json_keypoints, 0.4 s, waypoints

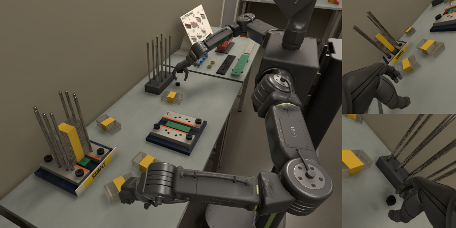R 541 -202 50, 0 0 -100, 98 19 0, 39, tips 13 13 104, 20 65 105, 5 65 105, -9 33 56, -18 33 50. L 337 586 101, 0 0 -100, -98 20 0, 43, tips 13 -11 104, 20 -67 105, 5 -67 105, -8 -34 55, -18 -32 50. Base. Camera 103 882 691, 33 -72 -61, -91 -42 1
{"right": {"points": [540.7, -201.3, 170.1, 511.7, -207.3, 50.1, 569.8, -195.8, 50.1], "thumb": [12.7, 13.3, 104.1], "index": [20.2, 65.1, 105.1], "middle": [5.4, 65.5, 104.9], "ring": [-8.7, 33.4, 55.7], "little": [-17.9, 32.7, 50.5]}, "left": {"points": [337.9, 585.9, 221.1, 306.7, 592.3, 101.3, 368.3, 579.9, 101.0], "thumb": [13.0, -11.4, 104.3], "index": [20.3, -66.9, 105.2], "middle": [5.1, -66.8, 105.0], "ring": [-8.2, -34.0, 55.2], "little": [-18.1, -32.4, 50.4]}, "base": [0.0, 0.0, 0.000]}

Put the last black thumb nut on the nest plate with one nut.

{"right": {"points": [549.3, -199.9, 164.5, 526.0, -218.7, 44.5, 572.9, -182.0, 44.4], "thumb": [12.8, 13.1, 104.1], "middle": [5.4, 65.6, 104.9], "ring": [-8.8, 33.5, 55.6], "little": [-17.6, 33.4, 50.0]}, "left": {"points": [337.9, 585.8, 221.2, 306.8, 592.2, 101.4, 368.2, 579.8, 101.1], "thumb": [12.8, -11.5, 104.3], "index": [20.3, -66.7, 105.1], "middle": [4.6, -66.6, 105.0], "ring": [-8.3, -33.5, 54.5], "little": [-18.0, -32.4, 50.4]}, "base": [0.0, -0.1, 0.000]}
